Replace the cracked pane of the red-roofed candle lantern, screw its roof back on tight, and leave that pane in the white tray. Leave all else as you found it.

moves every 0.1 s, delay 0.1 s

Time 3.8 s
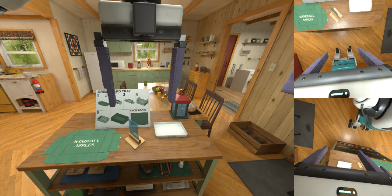C525 R577518285500600499400500492128e604486224 L500532303499600499600501506128e437497278 E496526

E645547
E633543
E611536
E581526
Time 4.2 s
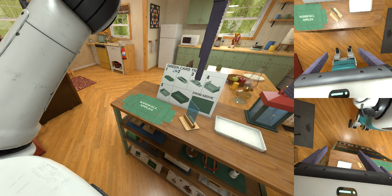C537 R595513228499600499414500551128e582482163 L543527287498600500585501447128e477493303 E532537

E547515
hold
hold
hold
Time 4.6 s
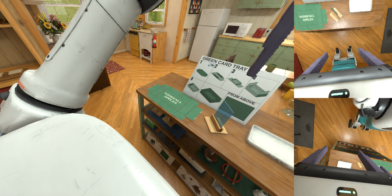C541 R593512207499600499427500569128e566480146 L554526276498600500572501430128e493491305 E544541

hold
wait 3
B501500496
B502500489
B503500482
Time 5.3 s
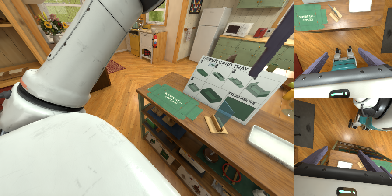C541 R593512207499600499428500569128e566480146 L554526276498600500571501430128e493491305 E545541

B504500475
R500500499 B506500468
B507500462
L501500499 B508500456
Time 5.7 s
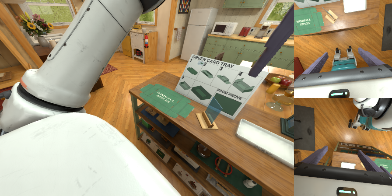C541 R593512206499600499428500569128e566481147 L554526276498600500571501430128e492491305 E545541

B509499450
B510499444
B511499439
B511500435
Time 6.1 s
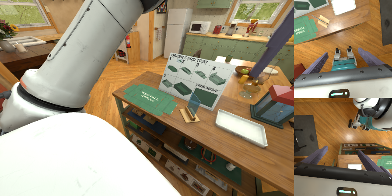C541 R593512206499600499428500569128e567481147 L554526275498600500571502430128e491491305 E545541

R500500499 B512499431
B513499427
B514499424
L501500500 B514499421
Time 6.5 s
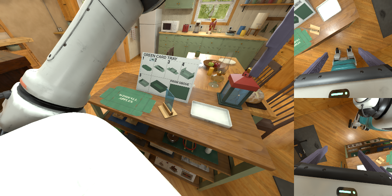C541 R593512206499600499428500569128e567481147 L554526275498600501571502430128e491491305 E545541

B514499420
B514499419
B514499418
B515499417
